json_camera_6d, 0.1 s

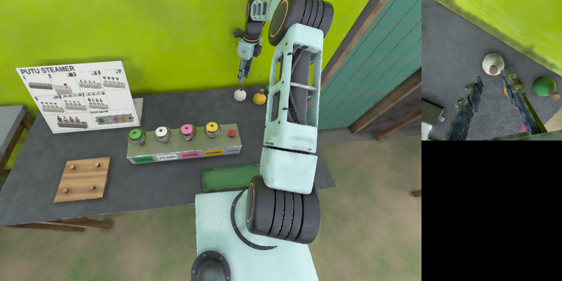R 162 -318 858, 0 51 86, 62 -67 40, 40. Base. Head -4 60. Camera 1530, 0 -50 -87
{"arm": {"position": [0.162, -0.318, 0.858], "rotation": [-0.781, -0.540, 0.315, 0.625, -0.671, 0.399], "gripper": 0.040}, "base": [0.000, 0.000, 0.000], "head": [-0.078, 1.050]}

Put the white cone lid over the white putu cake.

{"arm": {"position": [0.163, -0.312, 0.878], "rotation": [-0.781, -0.542, 0.310, 0.625, -0.678, 0.388], "gripper": 0.040}, "base": [0.000, 0.000, 0.000], "head": [-0.078, 1.050]}
